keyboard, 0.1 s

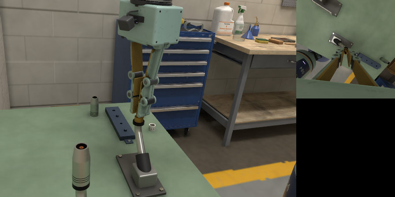R 10 281 610, 0 100 0, -68 0 73, 14. Camera 461, 4 39 92, 99 -11 0

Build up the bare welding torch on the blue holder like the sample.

> e4 x6
